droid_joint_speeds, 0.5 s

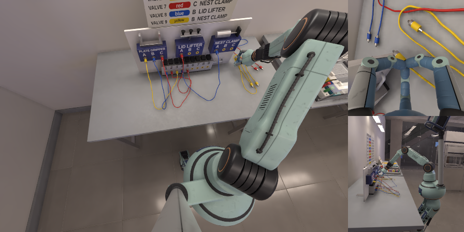R joints 37 49 81 67 32 86, 606 -340 51, 61 8 -79, -79 -3 -62, 1, tips 0 -8 130, 8 2 133, -8 2 133. Torso joints 285. Base. Head -9 68. Camera 28 201 661, 37 -6 -93, -16 -99 0

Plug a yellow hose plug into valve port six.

[0.20, -0.41, 0.90, 0.66, 0.23, -0.74, 1.00, 0.000, 0.000, 0.000, 0.000, 0.000, 0.000, 0.000, 0.000, 0.000, 0.000, 0.000, 0.000, 0.000, 0.00, 0.00]
